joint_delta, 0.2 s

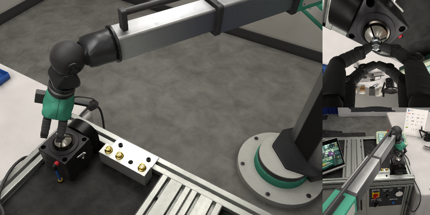R joints -15 230 230 -8 -70 -66, 1046 228 144, 36 -5 -93, 13 99 0, 11, tips 18 -13 146, 18 14 146, -18 5 143, -18 -6 143. Torso joints 842. Camera 893 791 776, -16 -66 -73, -97 24 0

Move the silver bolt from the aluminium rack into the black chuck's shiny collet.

R500500500500500500489t500515493i500478490m500488494r500512494 T495
